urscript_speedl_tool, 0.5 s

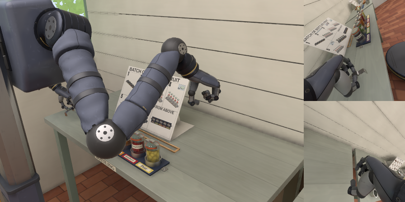R 147 379 822, 0 100 0, 95 0 32, 18, tips 17 24 106, 17 70 108, 6 44 74, -10 40 66, -21 39 59. L -489 631 1393, 7 100 -2, -96 7 29, 2, tips 18 -33 107, 19 -57 109, 7 -44 64, -10 -41 57, -21 -40 52. Base. Camera 700, -2 40 92, 100 6 0

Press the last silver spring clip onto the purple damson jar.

speedl(in_tool([0.000, 0.000, 0.000, 0.00, 0.00, 0.00]), a=5) # right
rq_move(207) # right
set_thumb([0.000, 0.000, 0.000]) # right
set_index([0.000, 0.000, 0.000]) # right
set_middle([0.000, 0.000, 0.000]) # right
set_ring([0.000, 0.000, 0.000]) # right
set_little([0.000, 0.000, 0.000]) # right
speedl(in_tool([0.029, -0.082, -0.134, 0.01, -0.05, -0.54]), a=5) # left
rq_move(254) # left
set_thumb([0.000, 0.000, 0.000]) # left
set_index([0.000, 0.000, 0.000]) # left
set_middle([0.000, -0.002, -0.001]) # left
set_ring([-0.002, -0.004, -0.004]) # left
set_little([0.000, 0.000, 0.000]) # left
set_base([0.000, 0.000, 0.000])
